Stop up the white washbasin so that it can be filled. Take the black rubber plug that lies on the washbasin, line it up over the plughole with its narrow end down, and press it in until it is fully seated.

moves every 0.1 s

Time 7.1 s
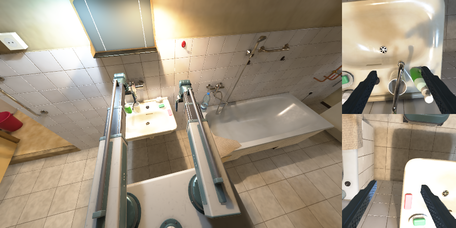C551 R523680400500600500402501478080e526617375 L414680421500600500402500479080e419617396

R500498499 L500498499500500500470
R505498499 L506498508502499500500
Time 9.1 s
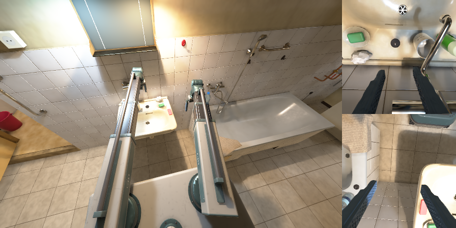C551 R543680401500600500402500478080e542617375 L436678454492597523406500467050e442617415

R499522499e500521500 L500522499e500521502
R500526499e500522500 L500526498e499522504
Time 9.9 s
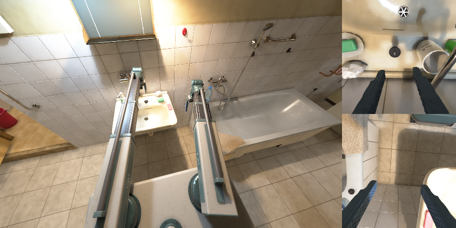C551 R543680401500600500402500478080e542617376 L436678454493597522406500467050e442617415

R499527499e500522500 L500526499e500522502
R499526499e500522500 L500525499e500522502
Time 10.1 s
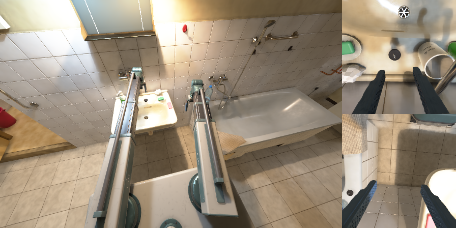C551 R543680401500600500402500478080e542617376 L436678454493597522406500467050e442617416

R500526499e500522500 L500525499e500522502
R500526498e501522500 L500525499e500522502
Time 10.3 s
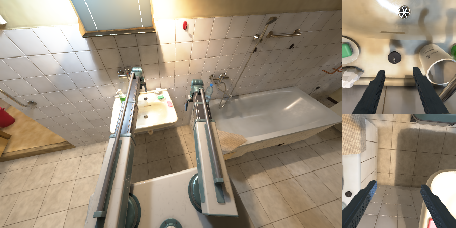C551 R543680401500600500402500478080e542617376 L436678454493597522406500467050e442617415

R500527499e501522500 L500526499e500522502
R500526499e500522500 L500525499e500522502
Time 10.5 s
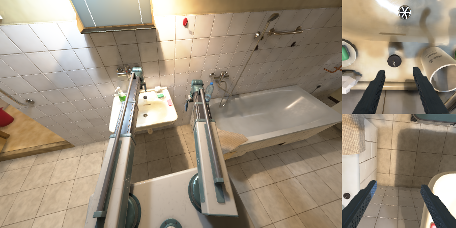C551 R543680401500600500402500478080e542617375 L436678454493597522406500467050e442617416

R500526499e500522500 L500525499e500522502
R500524499e500522500 L500523499e500522501
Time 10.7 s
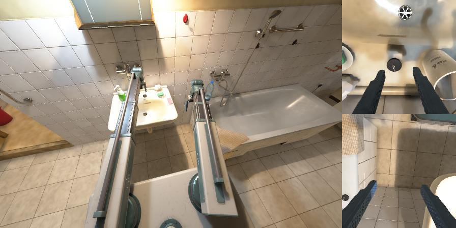C551 R543680401500600500402500478080e542617375 L436678454493597522406500467050e442617415

R500520499e500521500 L500519499e501521499
R500513499e500514500 L500512499e501514499
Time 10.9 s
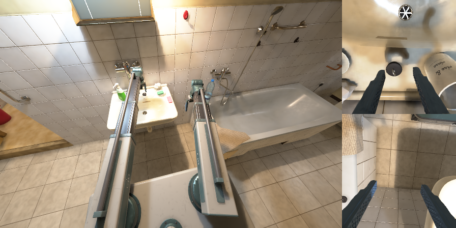C551 R543680401500600500402500478080e542617375 L436678454492597523406500467050e442617415

hold
L499498499
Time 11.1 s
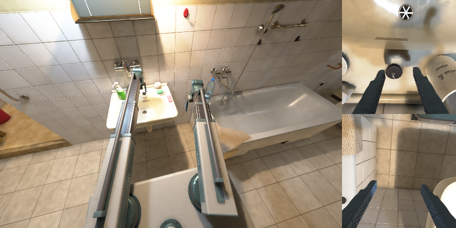C551 R543680401500600500402500478080e542617375 L437678454492597523406500467050e442617415

hold
hold
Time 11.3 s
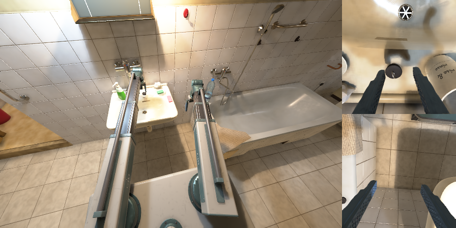C551 R543680401500600500402500478080e542617375 L436678454492597523406500467050e442617415

hold
L501498515
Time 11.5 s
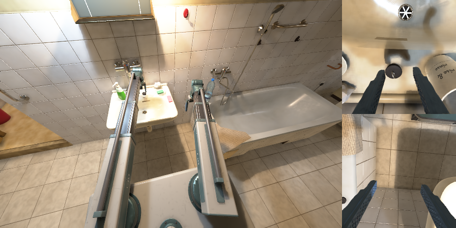C551 R543680401500600500402500478080e542617376 L436678455492597523406500467050e442617415

L502498529
L501499523
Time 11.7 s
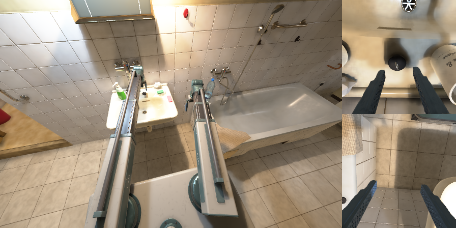C551 R543680401500600500402500478080e542617375 L437678462492597523406500467050e442617421

L500498507500500501500
hold
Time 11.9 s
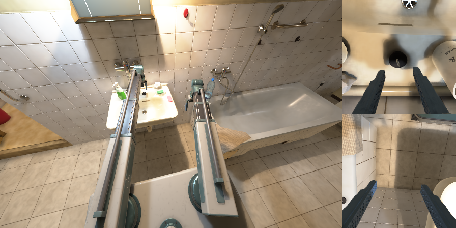C551 R543680401500600500402500478080e542617375 L437678463492597523406499467050e443617424

hold
hold
hold
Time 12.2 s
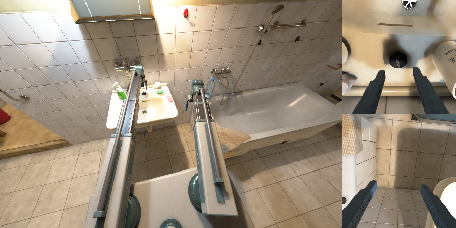C551 R543680401500600500402500478080e542617375 L437678462491597523406499467050e443617423

R500501499 L499501499
R500507499e500509500 L499507499e499509501
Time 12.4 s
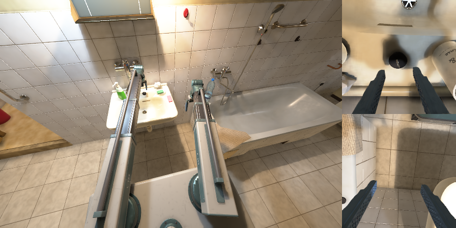C551 R543680401500600500402500478080e542616376 L437678462491597523406499467050e443616423

R499515499e500516500 L500514499e499516501
R499518499e500520500 L500518499e500520501
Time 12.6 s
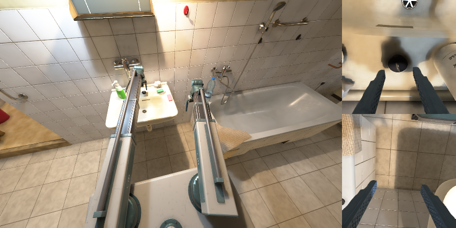C551 R543680401500600500402500478080e542616375 L437678462491597523406499467050e443616423

R500516499e501518501 L500516499e500518501
R500508499e501510501 L500508499e499510501
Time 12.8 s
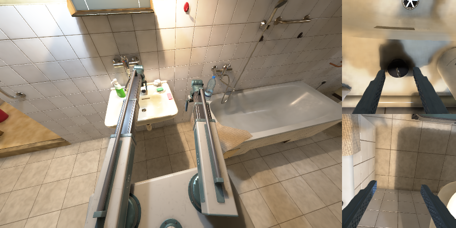C551 R543680400500600500402500478080e542616375 L437678462491597523406499467050e443616423

hold
hold
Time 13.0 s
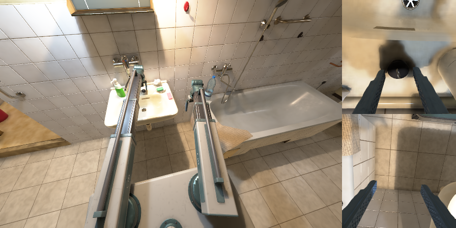C551 R543680400500600500402500478080e542617375 L437678462492597523406499467050e443617423

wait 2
L500498499500500500495
hold
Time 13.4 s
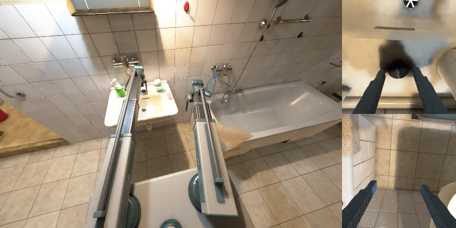C551 R543680400500600500402500478080e542617375 L437678462492597523406499467050e443617423

hold
L500498499500500500495
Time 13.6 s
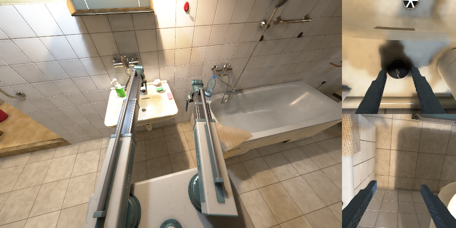C551 R543680400500600500402500478080e542617375 L437678462492597523406499467045e443617423

L500498499500500500495
L500498499500500500495
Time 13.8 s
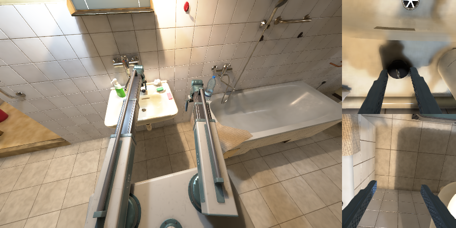C551 R543680400500600500402500478080e542617375 L437678462492597523406499467040e443617423

L500498499500500500495
L499498499500500500495
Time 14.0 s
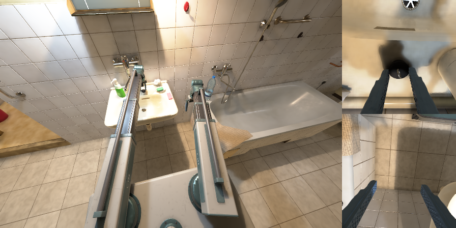C551 R543680400500600500402500478080e542617375 L437678462492597522406499467035e443617423

L499498499500500500495
L499498500500500500495
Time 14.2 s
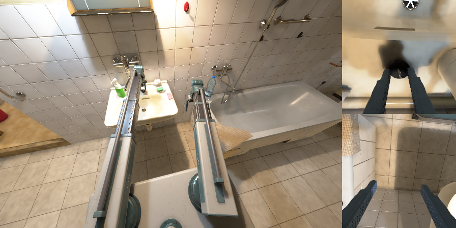C551 R543680401500600500402500478080e542617376 L437678462491597522406499467030e443617424

L499498500500500500495
L500498500501500500495
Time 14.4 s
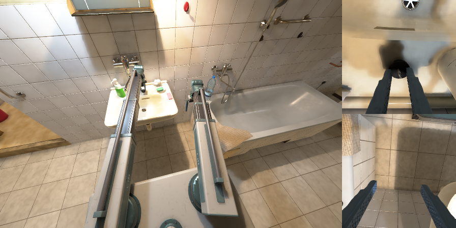C551 R543680401500600500402500478080e542617376 L437678462492597522406499467025e443617424

L500498499501500500495
L500498499500500500495
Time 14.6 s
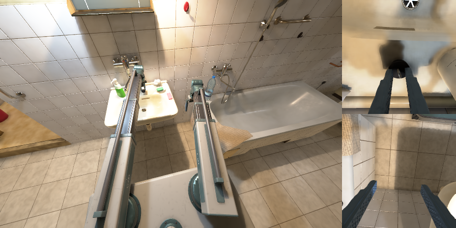C551 R543680401500600500402500478080e542617376 L437678462492597523406500467021e443617423

L500498500500500500495
L500498500500500500495
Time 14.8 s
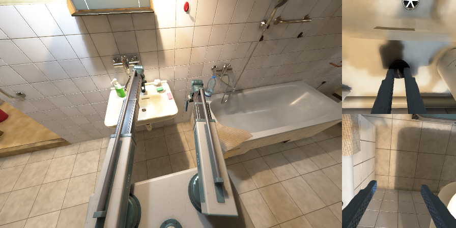C551 R543680401500600500402500478080e542617376 L437678462491597523406499467016e443617424

L499499500500500500495
hold
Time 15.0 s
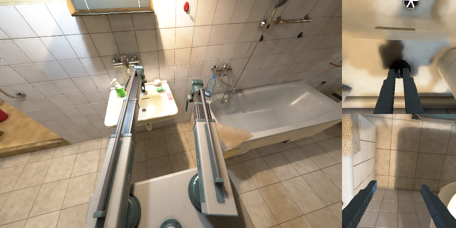C551 R543680401500600500402500478080e542617376 L437678463492597523406499467012e443617424

L499499499500500500496
hold
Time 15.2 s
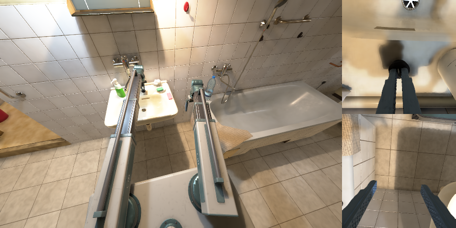C551 R543680401500600500402500478080e542617376 L437678462492597523406500467006e443617424

L500499500500500500497
hold
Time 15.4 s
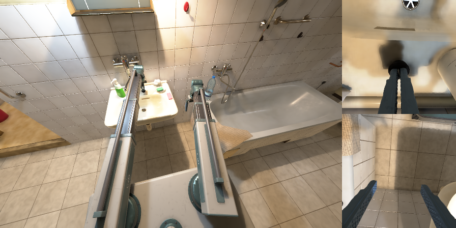C551 R543680401500600500402500478080e542617376 L437678463492597523406500467003e443617424

hold
hold
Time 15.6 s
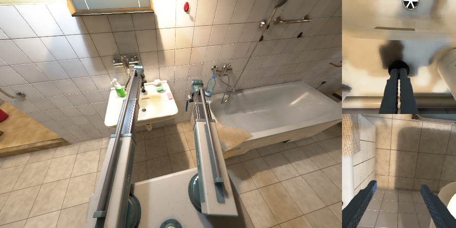C551 R543679401500600500402500478080e542617376 L437678463492597522406500467003e443617424

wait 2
R500498500 L500498500
R500493500e501494500 L500493500e500494499
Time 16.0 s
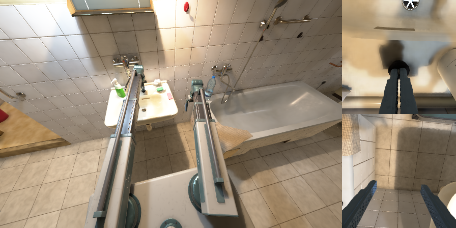C551 R543680401500600500402500478080e542617376 L437678463492597522406499467003e443617424

R500486499e501487500 L500485500e500487499
R500481498e501483500 L500480498e500483499
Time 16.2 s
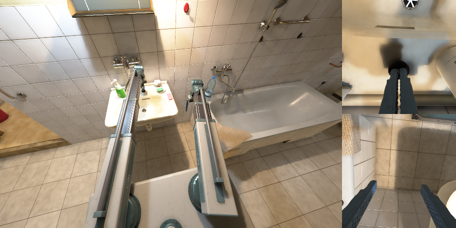C551 R543680401500600500402500478080e542617375 L437678462492597522406500467003e443617423

R500484498e500486500 L500483498e500486499
R500492499
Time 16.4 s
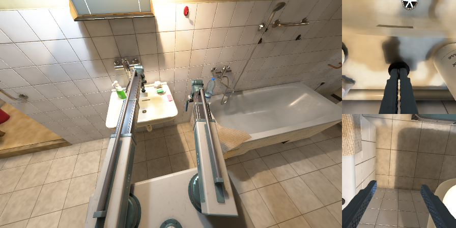C551 R543680401500600500402500478080e542617376 L437678462492597523406500467003e443617423

hold
hold
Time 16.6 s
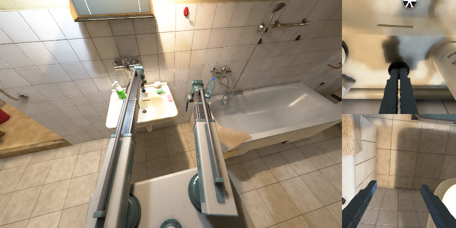C551 R543680400500600500402500478080e542617375 L437678462492597523406500467003e443617423

hold
L499497497
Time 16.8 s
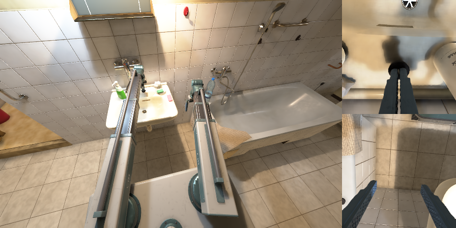C551 R543680400500600500402500478080e542617375 L437678462492597523406500467003e443617423

L499497485
L499497472
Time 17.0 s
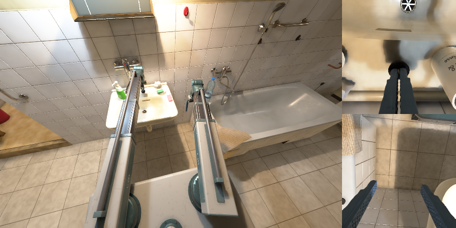C551 R543680400500600500402500478080e542617375 L437678458492597523406499467003e443617421

L499497461
L499498455
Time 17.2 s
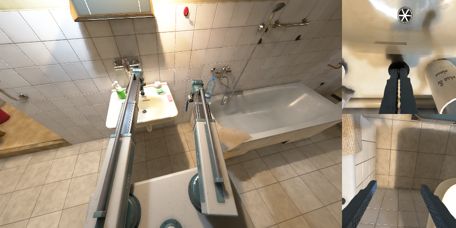C551 R543680400500600500402500478080e542617375 L436678450492597523406500467003e443617413

L498498453
L498498454500500499500
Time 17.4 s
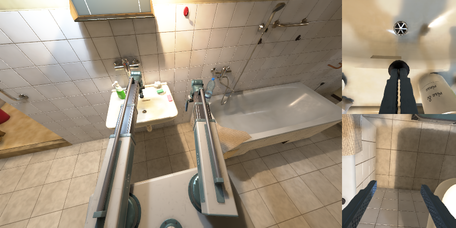C551 R543680400500600500402500478080e542617375 L436678440492597523406500467003e442617403

L499498462
L499498472
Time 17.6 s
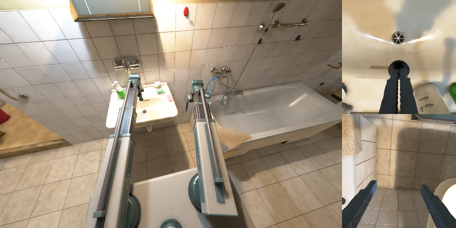C551 R543680401500600500402500478080e542617376 L436678432492597523406500467003e442617394

L499498485
hold
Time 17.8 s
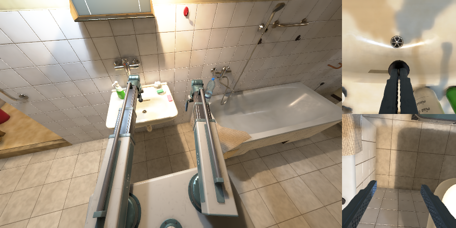C551 R543680401500600500402500478080e542617376 L435678430492597523406500467003e441617391

L500498499
hold
L500498499
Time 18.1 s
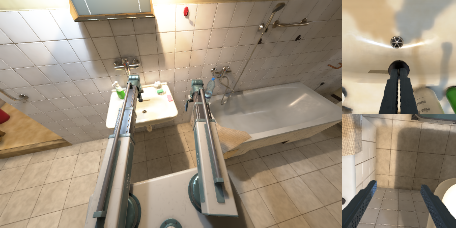C551 R543680401500600500402500478080e542617376 L435678430492597523406500467003e441617391

R500502499e500504500 L500502499e501504501
R500508499e500510501 L500508499e501510500
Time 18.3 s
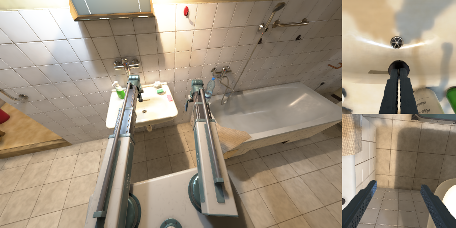C551 R543680401500600500402500478080e542616376 L435678430492597523406500467003e441616391

R500515499e500517501 L500515499e500517500
R500521499e500520501 L500521499e500520502
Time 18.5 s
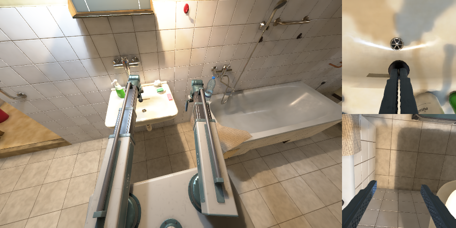C551 R543680401500600500402500478080e542616376 L435678430492597523406500467003e441616391

R499527500e500522501 L500526499e499522503
R499527500e500522501 L500526500e499522503
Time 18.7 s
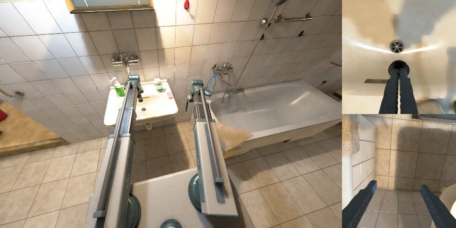C551 R543680401500600500402500478080e542615376 L435678430493597522406500467003e441615391

R500527499e501522500 L500526500e500522502
R500527499e501522500 L500526499e500522501
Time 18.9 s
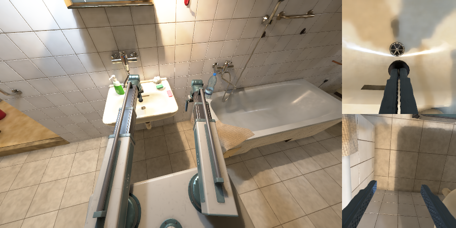C551 R543680401500600500402500478080e542615376 L435678430493597522406500467003e441615392

R500527499e501522500 L500526499e500522501
R500527499e500522500 L500526499e500522501
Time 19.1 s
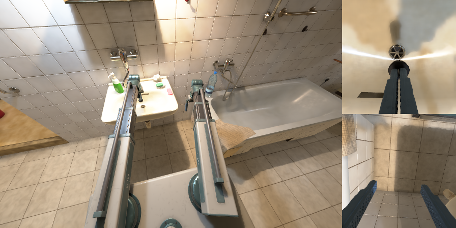C551 R543680401500600500402500478080e542615376 L435678430493597521406500467003e441615392

R500526499e500522500 L500525499e500522500
R500527499e500522500 L500526499e500522501
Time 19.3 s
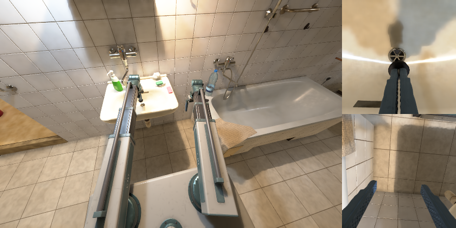C551 R543680401500600500402500478080e542615376 L435678430493597522406500467003e441615392

R500527499e500522500 L500526499e500522501
R500524499e500522500 L500523499e500522499
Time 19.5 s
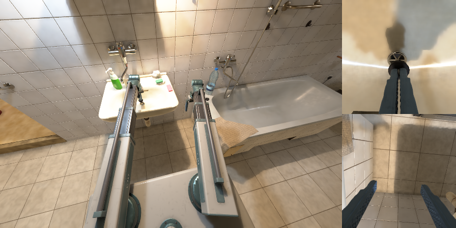C551 R543680401500600500402500478080e542615376 L435678430493597522406500467003e441615392

R500517499e501519500 L499516499e501519497
R500508499e500510500 L499507499e501510498
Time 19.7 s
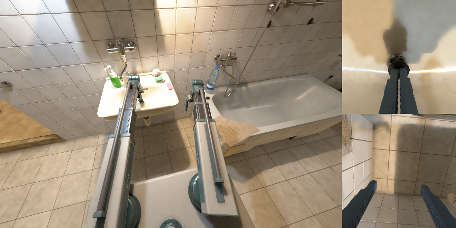C551 R543680400500600500402500478080e542616375 L435678430492597523406500467003e441616391

L500500499
hold
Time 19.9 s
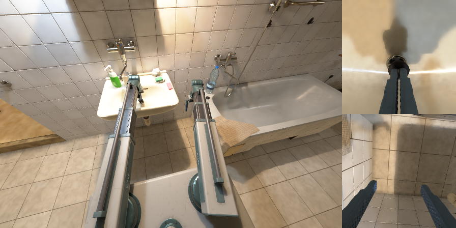C551 R543680401500600500402500478080e542617376 L435678430492597523406500467003e441617391

hold
hold
L501498501
